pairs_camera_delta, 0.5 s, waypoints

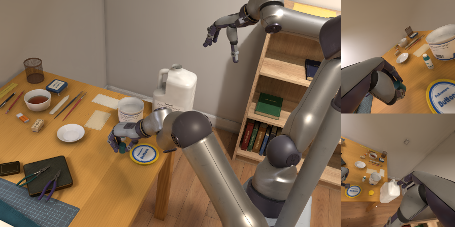R 168 -210 1214, -8 77 63, -64 -53 56, 106, tips 16 -12 136, 28 115 137, 5 116 138, -18 116 134. L -173 120 1334, -22 72 66, 89 42 -15, 17, tips 16 -35 136, 24 -68 138, 5 -68 137, -13 -63 134. Camera 1054, 8 -77 -63

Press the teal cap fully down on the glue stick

R: position x=+0 y=+0 z=+0 rotation rx=-0.1 ry=+0.0 rz=+0.0 | L: position x=-12 y=-82 z=+74 rotation rx=+0.1 ry=-4.9 rz=-3.8 grip=-15 thumb thumb_x=+2 thumb_y=-17 thumb_z=-5 index index_x=-1 index_y=+13 index_z=-4 middle middle_x=+0 middle_y=+5 middle_z=-2 ring ring_x=+0 ring_y=+0 ring_z=+0
